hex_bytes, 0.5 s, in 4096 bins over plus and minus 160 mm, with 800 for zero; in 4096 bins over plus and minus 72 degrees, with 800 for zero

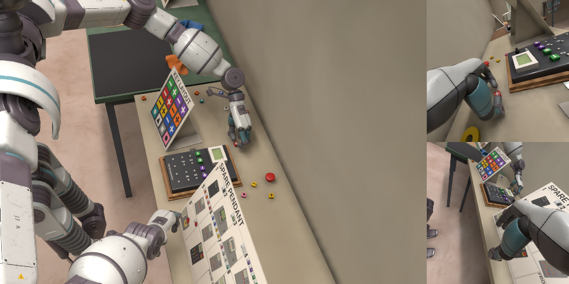R -136 1217 699, 2 100 6, 37 -6 93, 70, tips 21 13 153, 30 103 155, 6 104 155. L 111 1303 1173, -7 97 -25, -47 19 86, 12, tips 24 -35 133, 26 -81 135, 9 -54 93. Base. Camera 2094, 1 74 67, 100 -1 0

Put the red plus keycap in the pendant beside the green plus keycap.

80080080080080080069A8008008008008008008008008007F180C858800800800E5B800800800800800800800800800800800800
